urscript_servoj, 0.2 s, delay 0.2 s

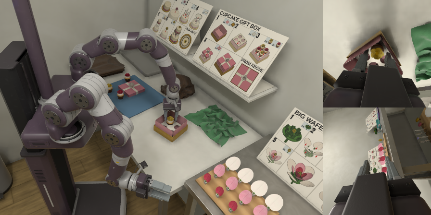R joints 22 49 85 58 1 -103 90, 437 -339 119, 93 -37 0, 0 0 -100, 47. L joints -2 58 16 82 -1 24 93, 501 175 63, 0 1 -100, 100 0 0, 49. Torso joints 802. Base. Camera 338 -878 983, 8 78 -62, 100 -6 5
servoj([0.3753, 0.8632, 1.4875, 1.0208, 0.0093, -1.7995, 1.5717]) # right
rq_move(126) # right
servoj([-0.0349, 1.0135, 0.2772, 1.4296, -0.0165, 0.4184, 1.6206]) # left
rq_move(122) # left
set_torso([0.802])
set_base([0.000, 0.000, 0.0000])

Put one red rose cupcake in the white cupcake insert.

servoj([-0.0347, 1.0154, 0.2743, 1.4256, -0.0154, 0.4262, 1.6195]) # left
rq_move(133) # left
set_base([0.000, 0.000, -0.0001])
